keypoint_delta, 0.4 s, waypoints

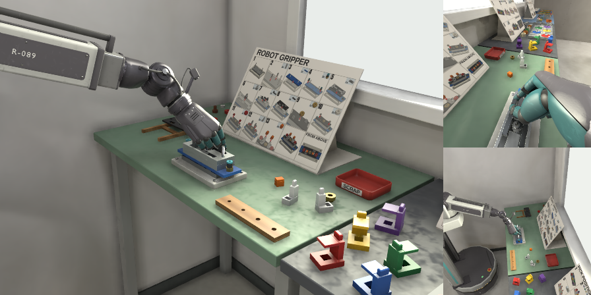R -5 442 1111, 37 81 45, 60 15 -78, 0, tips 15 39 122, 16 63 122, 7 33 70, -8 28 64, -17 31 56. Base. Camera 529, 0 38 93, 100 0 0

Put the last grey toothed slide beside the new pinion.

R494503508509504488509501487t502514494i501491498m500500500r500500499l501500501 B500500500
